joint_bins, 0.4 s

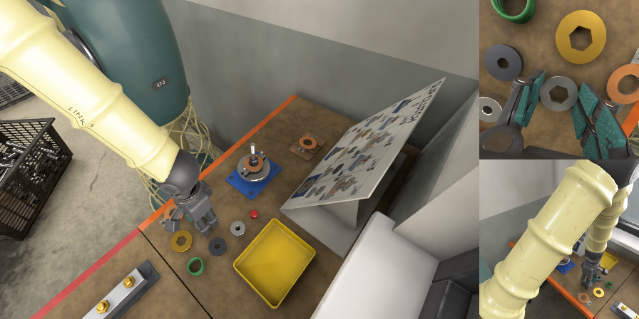R joints 142 10 10 124 -37 -24 -55, 604 -191 24, 0 0 -100, -100 -3 0, 49. Torso joints 608. Base. Camera 874 -261 588, -47 40 -79, 71 70 -7

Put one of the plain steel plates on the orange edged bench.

127 127 128 128 128 129 128 100 128 128 128 128
